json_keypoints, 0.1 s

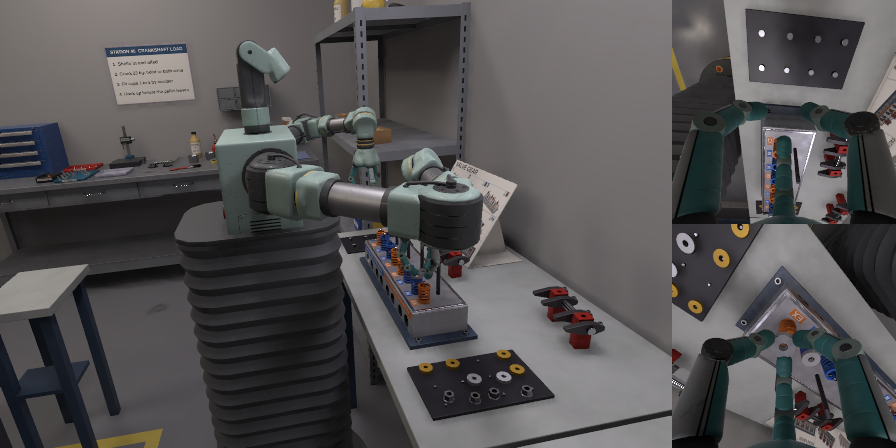R 366 -205 177, 0 -1 -100, -21 98 -1, 22, tips 0 -20 147, 16 9 146, -16 10 145. L 377 358 224, 0 0 -100, 82 57 0, 41, tips 0 28 146, 25 -14 146, -25 -14 147. Base. Camera 34 -1056 625, 15 93 -34, 98 -18 -6
{"right": {"points": [365.7, -204.5, 297.3, 370.6, -225.7, 177.4, 361.7, -184.7, 177.1], "thumb": [0.0, -19.5, 146.6], "index": [16.2, 9.4, 145.9], "middle": [-16.0, 9.6, 145.5]}, "left": {"points": [376.6, 358.1, 344.3, 401.6, 375.3, 224.3, 351.9, 340.5, 224.3], "thumb": [0.0, 27.9, 146.1], "index": [24.6, -14.5, 146.2], "middle": [-24.7, -14.2, 146.7]}, "base": [0.0, 0.0, 0.000]}

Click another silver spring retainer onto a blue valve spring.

{"right": {"points": [368.9, -139.8, 299.4, 373.4, -152.3, 179.3, 363.7, -127.2, 179.4], "thumb": [0.0, -7.1, 141.3], "index": [4.1, -0.1, 138.9], "middle": [-4.9, 1.7, 139.4]}, "left": {"points": [376.9, 358.8, 344.0, 401.9, 375.8, 224.0, 352.2, 341.0, 224.0], "thumb": [0.0, 27.1, 146.1], "index": [24.2, -14.3, 146.1], "middle": [-24.7, -14.1, 146.8]}}
